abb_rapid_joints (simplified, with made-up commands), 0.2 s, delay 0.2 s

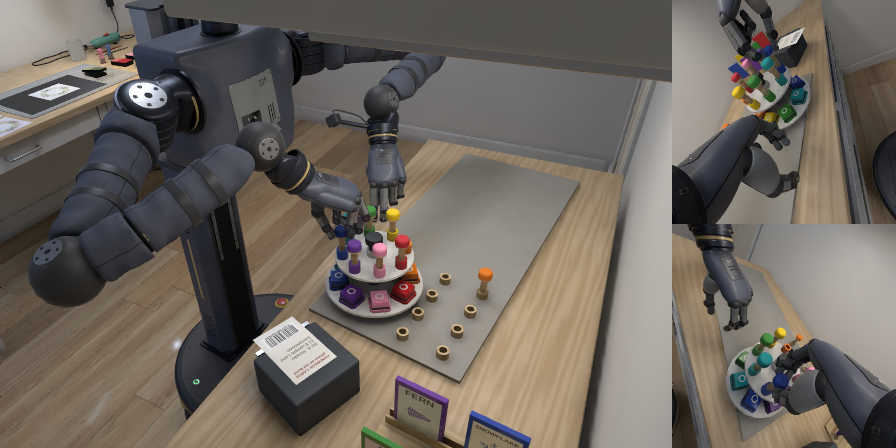R joints 60 60 -53 136 70 -70 28, 415 -130 956, 3 7 -100, 72 69 7, 17, tips 15 31 124, 24 63 126, 6 62 125, -10 43 56, -22 42 51. L joints 90 50 -104 138 54 -52 46, 371 65 876, 0 0 -100, -58 81 0, 41, tips 16 -19 124, 23 -74 125, 6 -75 125, -10 -41 66, -22 -38 59. Torso joints 628. Base. Camera 838 -717 1479, -49 66 -58, 82 57 -4
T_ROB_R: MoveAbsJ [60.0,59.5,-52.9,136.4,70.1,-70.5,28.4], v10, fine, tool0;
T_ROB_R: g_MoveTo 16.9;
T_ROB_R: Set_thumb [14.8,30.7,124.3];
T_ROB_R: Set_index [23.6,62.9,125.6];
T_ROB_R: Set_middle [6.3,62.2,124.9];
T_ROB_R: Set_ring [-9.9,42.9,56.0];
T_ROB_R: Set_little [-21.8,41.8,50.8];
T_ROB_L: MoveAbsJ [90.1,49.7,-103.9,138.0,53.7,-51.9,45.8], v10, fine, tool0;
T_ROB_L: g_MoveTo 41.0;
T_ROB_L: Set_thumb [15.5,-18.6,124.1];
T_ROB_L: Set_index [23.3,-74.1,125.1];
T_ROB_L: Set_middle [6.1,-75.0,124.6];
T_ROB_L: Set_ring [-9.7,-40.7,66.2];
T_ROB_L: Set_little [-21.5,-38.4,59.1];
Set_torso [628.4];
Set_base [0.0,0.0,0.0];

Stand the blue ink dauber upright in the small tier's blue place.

T_ROB_R: MoveAbsJ [59.2,59.7,-53.2,136.3,69.3,-69.7,28.1], v20, fine, tool0;
T_ROB_R: g_MoveTo 2.2;
T_ROB_R: Set_thumb [16.8,47.8,119.1];
T_ROB_R: Set_index [21.6,50.9,121.7];
T_ROB_R: Set_middle [6.3,57.7,123.3];
T_ROB_R: Set_ring [-10.0,43.1,56.0];
T_ROB_R: Set_little [-21.5,41.8,50.7];
T_ROB_L: MoveAbsJ [90.1,49.6,-103.9,137.9,53.7,-51.9,45.7], v10, fine, tool0;
T_ROB_L: g_MoveTo 40.8;
T_ROB_L: Set_thumb [15.4,-18.7,124.1];
T_ROB_L: Set_ring [-9.7,-40.7,65.8];
T_ROB_L: Set_little [-21.4,-38.4,59.2];
